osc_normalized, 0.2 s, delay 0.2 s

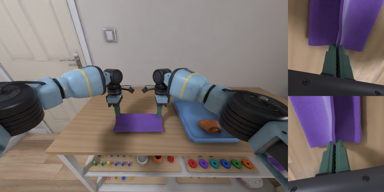R 641 -83 825, -17 2 -98, 98 0 -17, 3. L 643 144 823, -17 -2 -98, -99 1 17, 3. Base. Head 0 32. Camera 245 0 1190, 85 0 -53, 0 -100 0

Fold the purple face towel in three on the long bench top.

[0.010, 0.001, -0.011, 0.003, 0.009, -0.001, 0.96, 0.017, 0.000, -0.016, 0.000, 0.000, 0.000, 0.99, 0.000, 0.000, 0.000, 0.000, 0.000]
